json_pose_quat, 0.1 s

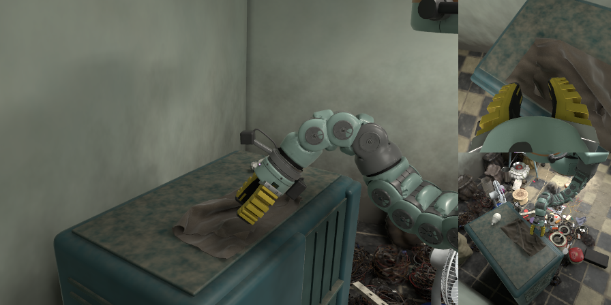R 518 -412 71, 57 -29 -76, -45 -89 1, 43. Camera 867 180 427, -44 -83 -34, -88 47 0
{"arm": {"position": [0.518, -0.412, 0.071], "rotation": [0.081, 0.914, -0.215, 0.333], "gripper": 0.043}}

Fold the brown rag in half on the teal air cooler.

{"arm": {"position": [0.519, -0.413, 0.064], "rotation": [0.061, 0.927, -0.167, 0.329], "gripper": 0.039}}
